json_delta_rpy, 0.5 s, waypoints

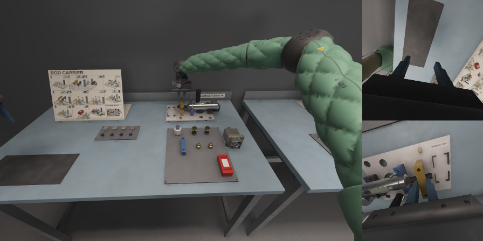R 915 -1 94, 0 0 -100, -5 100 0, 19. L 527 638 215, 0 0 -100, 100 6 0, 62. Base. Head 0 38. Camera 148 6 539, 79 0 -62, 0 -100 0

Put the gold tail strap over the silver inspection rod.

{"right": {"position": {"x": 0.3, "y": 0.2, "z": -11.5}, "rotation": {"roll": 0.1, "pitch": 0.3, "yaw": -0.1}, "grip": 0.00}, "left": {"position": {"x": -0.1, "y": 0.0, "z": 0.1}, "rotation": {"roll": 0.1, "pitch": -0.1, "yaw": 0.0}}, "base": {"forward": 0.1, "left": 0.0, "turn_left": 0.0}}
